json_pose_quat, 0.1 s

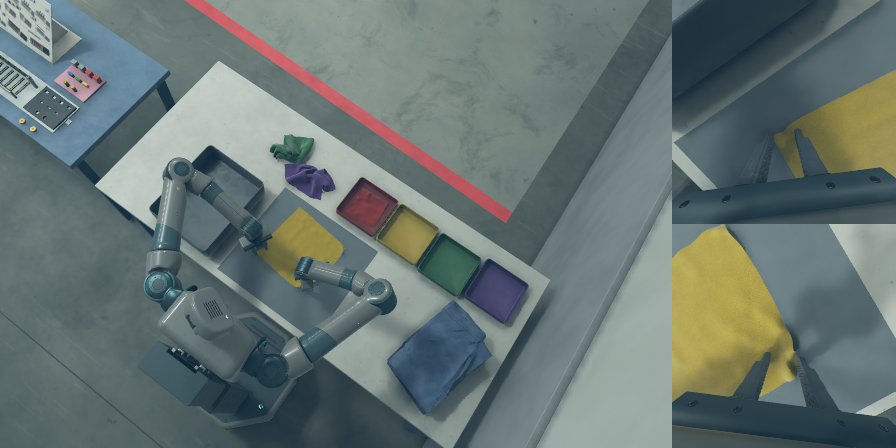R 448 -86 818, 0 5 -100, -71 -70 -4, 50. L 451 154 818, 0 -6 -100, 90 -43 3, 39. Base. Camera 41 -405 2976, 31 16 -94, 57 -82 5
{"right": {"position": [0.448, -0.086, 0.818], "rotation": [0.023, -0.922, 0.387, 0.010], "gripper": 0.050}, "left": {"position": [0.451, 0.154, 0.818], "rotation": [0.024, 0.846, 0.533, -0.015], "gripper": 0.039}, "base": [0.000, 0.000, 0.000]}

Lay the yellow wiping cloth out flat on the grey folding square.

{"right": {"position": [0.441, -0.095, 0.818], "rotation": [0.022, -0.922, 0.387, 0.010], "gripper": 0.056}, "left": {"position": [0.444, 0.158, 0.818], "gripper": 0.044}}
